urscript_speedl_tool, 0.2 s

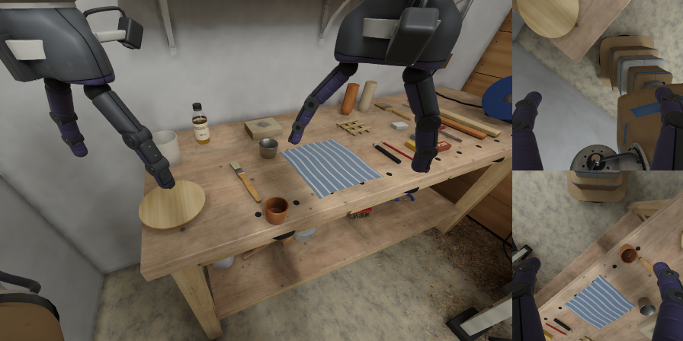R 121 141 217, 0 100 0, -91 0 41, 126, tips 0 -74 146, 0 74 147. L -170 152 202, 0 100 0, 91 0 -41, 126, tips 0 75 146, 0 -74 147. Camera 460, 0 64 77, 100 0 0

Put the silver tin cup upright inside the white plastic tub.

speedl(in_tool([0.000, 0.000, 0.000, 0.00, 0.00, 0.00]), a=5) # right
rq_move(0) # right
set_thumb([0.000, 0.000, 0.000]) # right
set_index([0.000, 0.000, 0.000]) # right
speedl(in_tool([0.005, 0.001, -0.005, -0.03, 0.05, 0.00]), a=5) # left
rq_move(0) # left
set_thumb([0.000, 0.000, 0.000]) # left
set_index([0.000, 0.000, 0.000]) # left
